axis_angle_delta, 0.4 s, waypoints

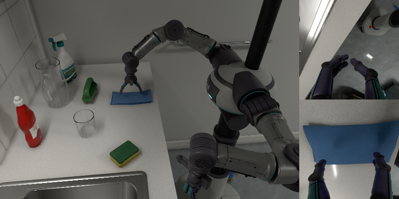R 425 -198 50, 3 -2 -100, -100 -4 -3, 83, tips 0 -49 96, 8 49 97, -8 49 96. L 275 380 132, -1 0 -100, -86 -51 1, 3, tips 0 8 96, 8 -7 96, -8 -7 97. Camera 431 700 715, -8 -78 -62, -99 10 1

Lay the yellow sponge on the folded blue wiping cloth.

right position: -0.1 5.5 1.5; rotation: -0.22 -0.42 0.88 28.2; thumb: 0.0 0.0 0.0; index: 0.0 0.0 0.0; middle: 0.0 -0.1 0.1
left position: 0.0 0.0 0.0; gripper: 0.3; thumb: 0.0 0.0 0.0; index: 0.0 0.0 0.0; middle: 0.0 0.0 0.0
